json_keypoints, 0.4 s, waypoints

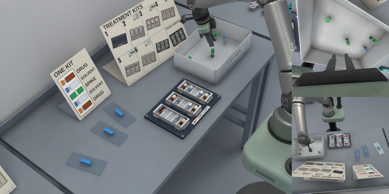R 525 -186 132, -28 -20 -94, 50 -87 4, 28. Camera -238 1083 1312, 48 -50 -72, -77 -64 -6
{"arm": {"points": [559.3, -162.4, 244.6, 513.7, -165.7, 131.1, 537.3, -207.0, 132.8]}}

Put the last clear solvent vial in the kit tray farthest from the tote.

{"arm": {"points": [582.9, -230.0, 206.2, 524.8, -278.6, 110.1, 564.9, -304.3, 110.6]}}
